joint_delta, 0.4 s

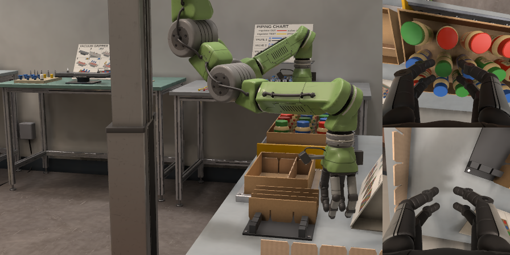R joints 39 0 38 56 142 115 6, 423 -473 38, 0 1 -100, -11 99 1, 27, tips 18 -22 147, 18 21 146, -18 22 146, -18 -22 146. L joints 24 -1 27 90 111 159 -10, 441 359 136, 0 0 -100, 10 99 0, 44, tips 18 30 147, 18 -30 147, -18 -30 147, -18 30 147. Torso joints 841. Base. Camera 174 -1771 474, -6 98 -19, 100 6 -1

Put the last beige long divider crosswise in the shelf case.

R601652406397532431576501t500500500i500500500m500500500r500500500 L500500500500499500500501t500500499i500500500m500500500r500500500 B500500500
